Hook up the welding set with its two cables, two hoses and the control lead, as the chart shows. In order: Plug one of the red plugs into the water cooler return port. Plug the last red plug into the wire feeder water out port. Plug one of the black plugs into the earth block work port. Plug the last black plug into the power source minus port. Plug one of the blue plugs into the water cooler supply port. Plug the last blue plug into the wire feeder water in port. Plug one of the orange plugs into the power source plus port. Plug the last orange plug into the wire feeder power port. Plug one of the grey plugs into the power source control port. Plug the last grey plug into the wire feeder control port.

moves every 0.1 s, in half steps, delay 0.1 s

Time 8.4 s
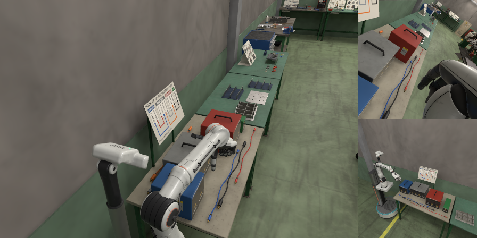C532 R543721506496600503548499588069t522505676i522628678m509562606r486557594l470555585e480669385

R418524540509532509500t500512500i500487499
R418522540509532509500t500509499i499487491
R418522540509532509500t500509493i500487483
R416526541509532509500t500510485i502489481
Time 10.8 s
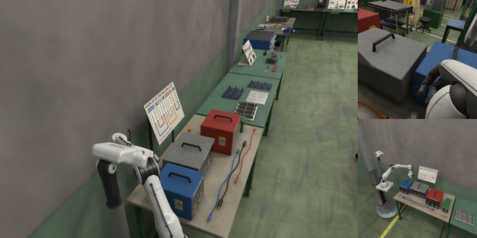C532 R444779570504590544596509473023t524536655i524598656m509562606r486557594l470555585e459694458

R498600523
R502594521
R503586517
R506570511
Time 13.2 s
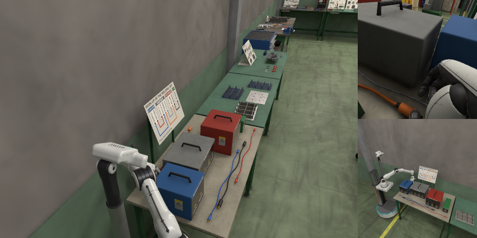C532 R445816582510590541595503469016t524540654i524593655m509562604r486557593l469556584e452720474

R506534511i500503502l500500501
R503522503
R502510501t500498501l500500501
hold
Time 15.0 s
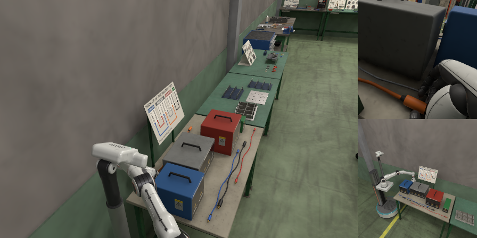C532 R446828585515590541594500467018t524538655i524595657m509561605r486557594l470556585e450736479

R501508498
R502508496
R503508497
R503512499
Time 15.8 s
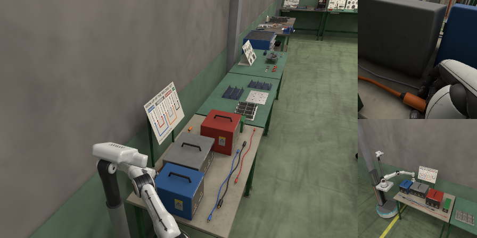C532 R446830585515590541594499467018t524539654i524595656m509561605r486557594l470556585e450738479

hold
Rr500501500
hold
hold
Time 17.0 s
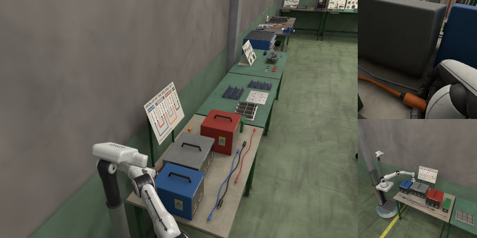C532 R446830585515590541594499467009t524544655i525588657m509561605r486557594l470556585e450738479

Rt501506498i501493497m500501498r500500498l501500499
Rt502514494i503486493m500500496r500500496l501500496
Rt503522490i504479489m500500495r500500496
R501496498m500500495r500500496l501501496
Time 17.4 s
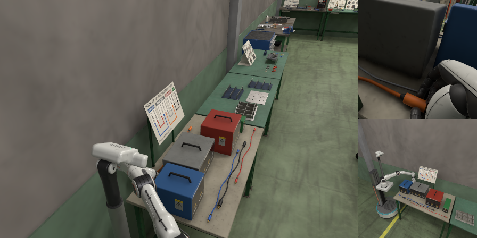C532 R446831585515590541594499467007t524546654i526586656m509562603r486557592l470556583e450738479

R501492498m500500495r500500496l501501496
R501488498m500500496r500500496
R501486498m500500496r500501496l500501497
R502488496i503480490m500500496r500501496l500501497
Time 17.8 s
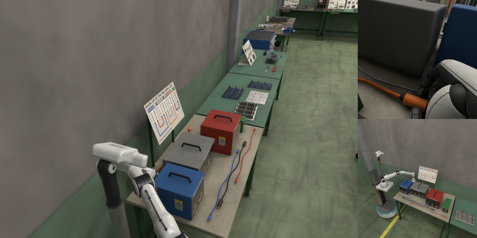C532 R446830585515590541594500467005t524547654i526585656m509562597r486557587l470557578e450737479

R503492497m500500496r500501496l500501497
Rm500501496r499501496l500501497
hold
Rt503520491m500502498r499502498l500501498
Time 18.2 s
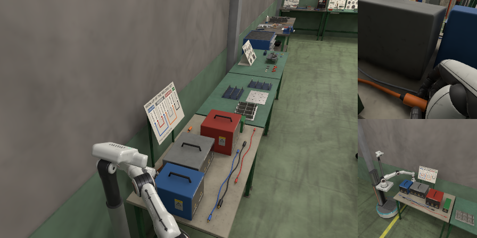C532 R446829585515590541594500467005t524547654i525585656m509562592r486558582l470558574e450736479

R497496492
R493494486501500503500
R491492476500498504500m500500499r500502499
R488490468500498504500
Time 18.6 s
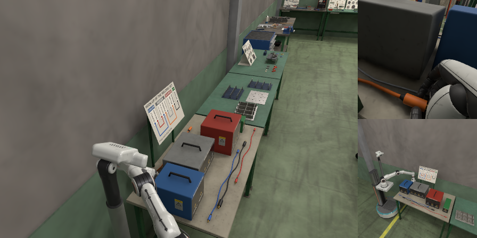C532 R445828584514590542594500467006t524547654i525585656m509564590r485560580l469559572e450734479

R481488459500498504500
R474486451499500506500
R471488443497500507500
R469492436497502507500
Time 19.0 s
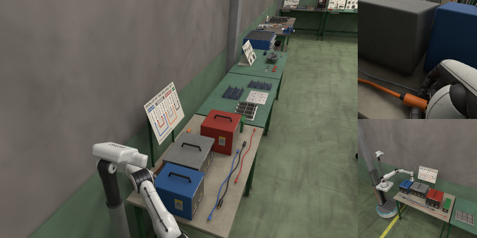C532 R441827576510590542595504468006t524547654i525585656m509564589r486561579l469559572e449724474

R466496434498504505500
R468496435498506505500
R468498435498506505500
R468496435499504506500
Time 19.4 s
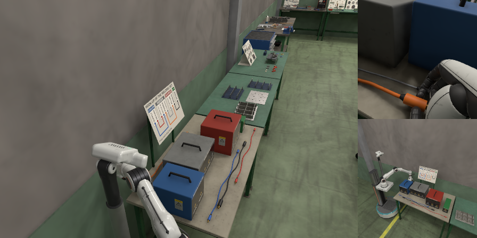C532 R433826562507591541594508466006t524547654i525585656m509564589r486561579l469559572e447715468

R468498435498504505500
R469498436498504505500
R472500444498504505500
R476502452499504506500
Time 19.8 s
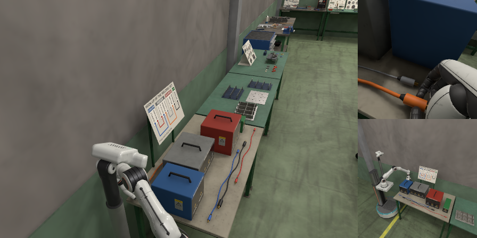C532 R426826549504591541592512463006t524547654i525585656m509564589r486561579l469559572e444709462

R483508464500504504500
R489512475
R496510485499502502500
R501506494t502517493i503483492
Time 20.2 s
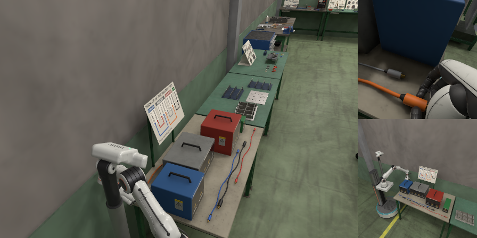C532 R421828541503591541591515461006t524547654i525585656m509564589r486561579l469559572e443707459

R501502498499500502500t501507497i501493497
Rt500499500i500499500
Ri500501500
Rt501499500i500502500
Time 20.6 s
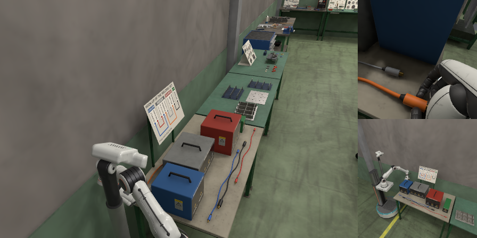C532 R421829540502591541590516460008t524545654i525585656m509564589r486561579l469559572e443707459

Rt501499499i500502499
Rt500496500i499504499m500500501r500500501l500500501
Rt499493500i499507500m500499507r500499502l500499502
Rt499495501m500497510r500497508l501497508
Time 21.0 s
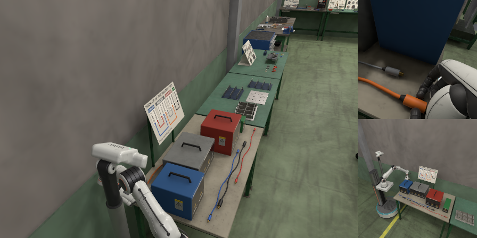C532 R421829540502591541590516460012t524543654i525589656m509564589r486561580l469559572e443707459

Rm500498511r500498505l501498505
Rm500500508r500496506l501498507
Rm500501506r500497505l501499506
hold
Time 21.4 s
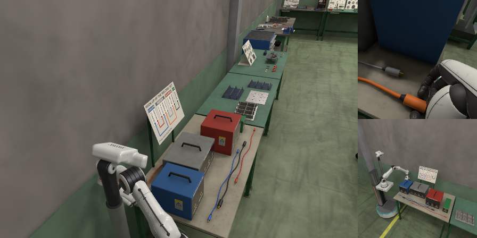C532 R421829540502591541590516460019t523538655i524594656m509561602r486558587l469556579e443707459

Rm500500502r500500503
Rr500501502
Rr500501502
Rr500501502
Rt501500500
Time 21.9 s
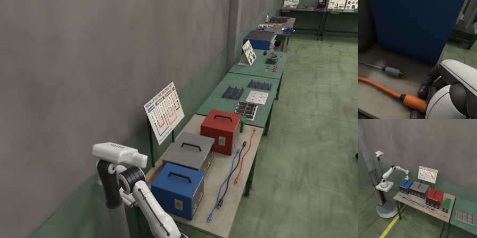C532 R421829540502591541590516460019t523538655i524595656m509562605r486556593l470556584e443707459

R503490499
R503480497
R503464497
R506448496
R511428496497496501500
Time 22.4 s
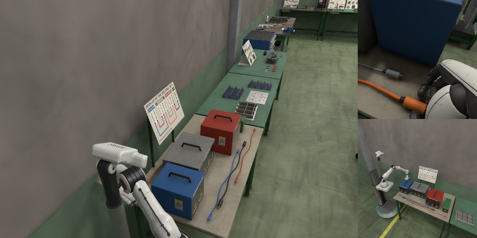C532 R421825540502591541591516461019t524538655i524595656m509562605r486557594l470556584e444705458

R515414496496490500500
R519402497494482499500
R521396496489474500500
R528392497488470501500
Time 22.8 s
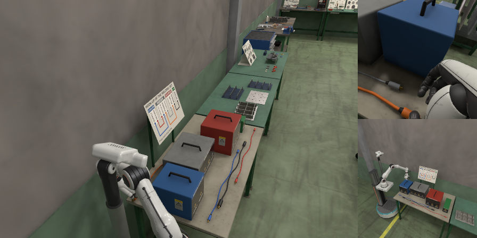C532 R424808540498592538593515468019t524538655i524595656m509562605r486557594l470556584e450694452

R531394499488470501500
R539398500487468499500
R550404500487468499500t500502500i500498500
R565412501493470497500t500503499i500498499
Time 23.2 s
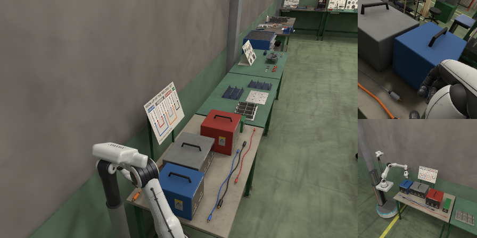C532 R430785539489595528598515489019t524538655i524595656m509562605r486557594l470556584e462682443

R576422501498474495500t500501500i500499500
R584434503501474494500t500502499i500498499
R592442504501474494500t500505498i501495498m500500496r500501497l500500497
R597452504501474494500t500499500i500500501m500500501r500501500l500500501
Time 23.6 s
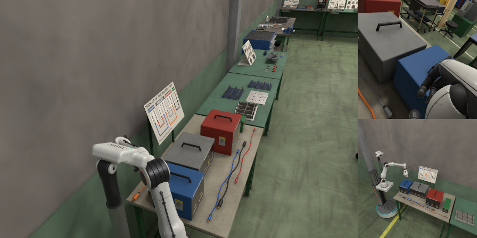C532 R445768539485597522599512511016t524540654i524593656m509562605r486557594l470556584e474673432

R599456503502474495500t500499501i500501501r500500501l500500501
R603462500503472493500
R606468497501474492500
R607478495501474494500
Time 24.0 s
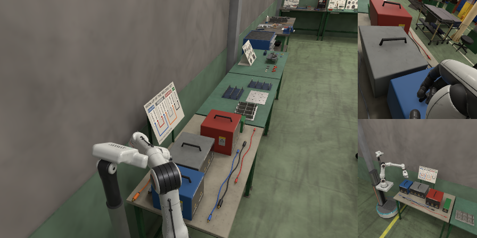C532 R467759540484597519594509532015t524541654i525593656m509561606r486557594l469556584e485668420

R608486493502474495500
R610494490503472493500
R609500487503474493500
R609504485501474494500
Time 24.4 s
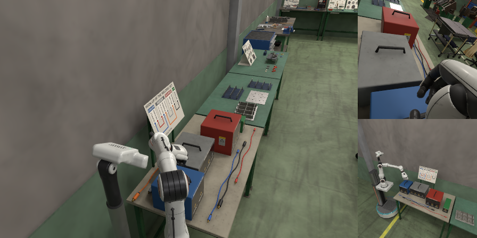C532 R490756539484598515586506551015t524541655i525593656m509561606r486557594l469556585e491667408

R609506485501474494500
R609506485503474493500
R607506482503474493500
R601508479502476495500
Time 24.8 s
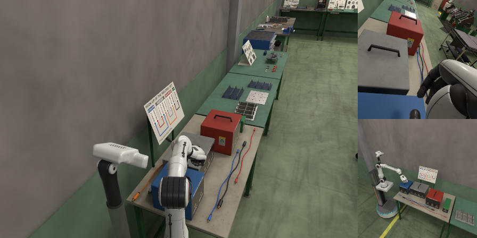C532 R513757535485598512573503568015t524541655i525593656m509561606r486557594l469556585e492667402

R600508477502478495500
R600512472502480495500
R602514467502484495500
R600516462501486494500
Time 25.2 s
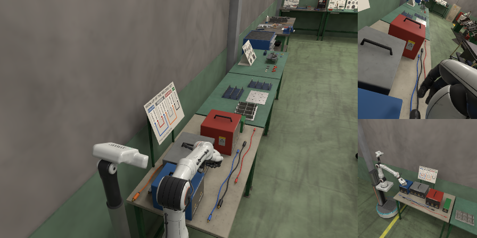C532 R535759530486598510559500580015t524541655i525593656m509561606r486557594l469556585e491667402

R600516457500484496500
R593516458500484496500
R588516460500486496500
R575514465500490496500
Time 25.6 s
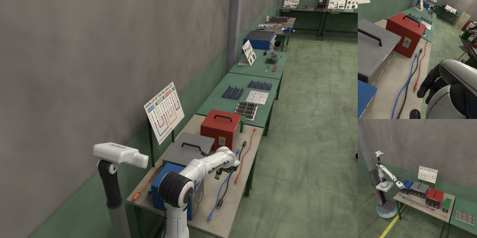C532 R556763522486599509549499587015t524541655i525593656m509561606r486557594l469556585e494667406

R559510471502492496500
R539508480501494498500
R525506487499496497500
R512502492
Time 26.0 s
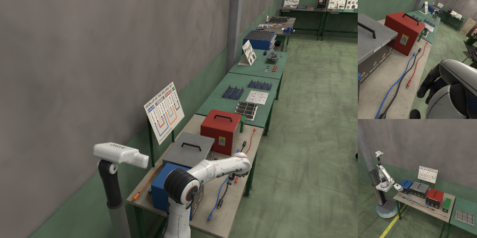C532 R569766516487599509543497590015t524541655i525593656m509561606r486557594l469556585e498667410

hold
R501498498
hold
hold
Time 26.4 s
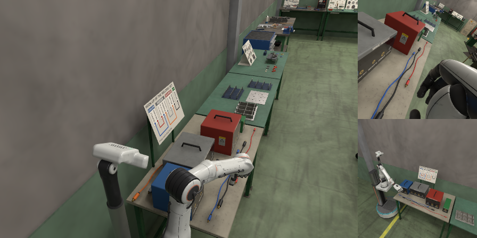C532 R571766515488599508542498591015t524541655i525593656m509561606r486557594l469556585e499667410

hold
hold
R496500500
hold
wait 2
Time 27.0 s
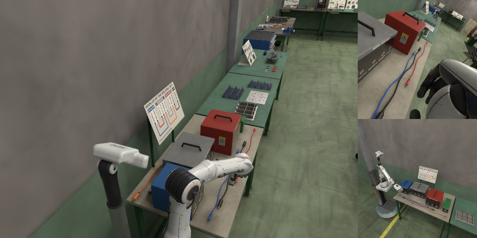C532 R570766515488599508542498591015t524541655i525593656m509561606r486557594l469556585e499667410

hold
B500497502
B500493505
B500489509
B500484512
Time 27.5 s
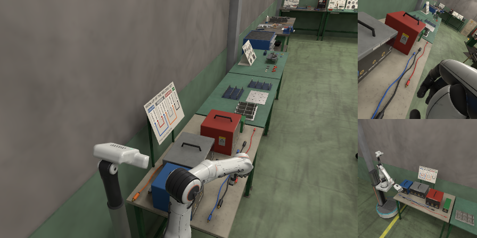C532 R570766515488599508542498591015t524541655i525593656m509561606r486557594l469556585e500667410

B500479516
B500475519
B500471522
B501466526
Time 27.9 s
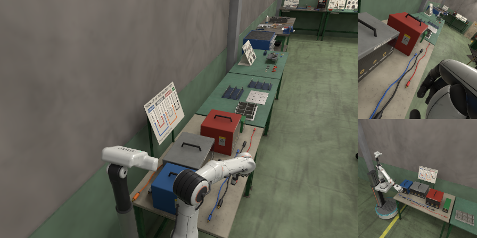C532 R573766516488599508538498593015t524541655i525593656m509561606r486557594l469556585e507667408

B501462529
B501459531
B501454535
B501451538
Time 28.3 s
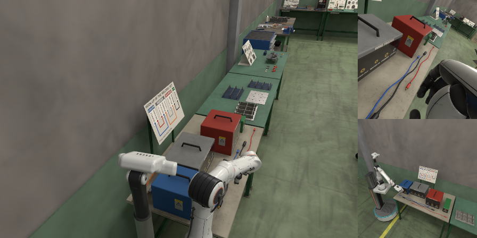C532 R577766519487599506530498595015t524541655i525593656m509561606r486557594l469556585e521667405

B502448540
B502444542
B502441545
B502439547
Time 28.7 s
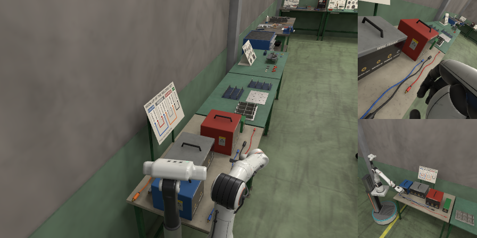C532 R582766522487599505518498598015t524541655i525593656m509561606r486557594l469556585e541667403

B503435549
B503433551
B503432553
B503430554
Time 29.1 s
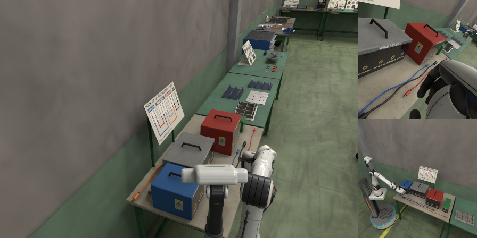C532 R589766528486599503503498600015t524541655i525593656m509561606r486557594l469556585e565667403

B503428555
B503427556
B504426557
B504426556
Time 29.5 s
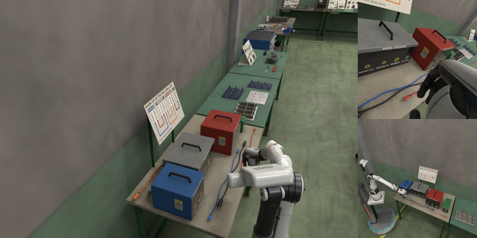C532 R594766535486599500487498599015t524541655i525593656m509561606r486557594l469556585e592667409

B503424558
B503424558
B504425557
B504424558
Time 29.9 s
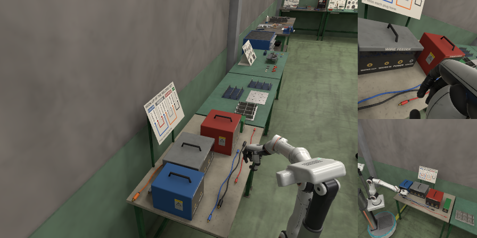C532 R600766544486599498470498595015t524541655i525593656m509561606r486557594l469556585e618667419

B503425558
B503426557
B503429554
B503429554
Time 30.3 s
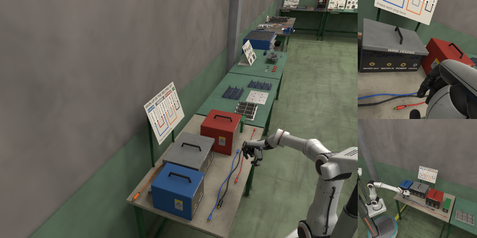C532 R603766553486599496454498589015t524541655i525593656m509561606r486557594l469556585e643667433

B503431553
B503433552
B503435550
B502438547
